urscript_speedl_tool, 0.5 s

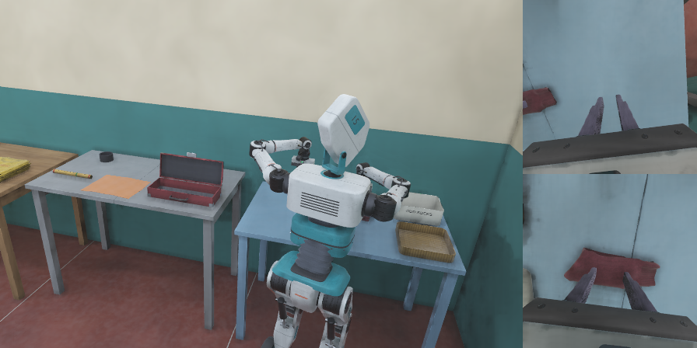R 609 1046 1930, 1 100 3, -97 1 25, 63. L 284 953 2029, 0 100 0, -95 0 31, 30. Base. Camera 1895, 2 40 91, 100 -5 0

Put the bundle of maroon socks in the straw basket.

speedl(in_tool([0.005, 0.001, 0.060, -0.01, 0.01, -0.01]), a=5) # right
rq_move(129) # right
speedl(in_tool([0.000, 0.000, 0.000, 0.00, 0.00, 0.00]), a=5) # left
rq_move(195) # left
set_base([0.000, 0.000, 0.000])
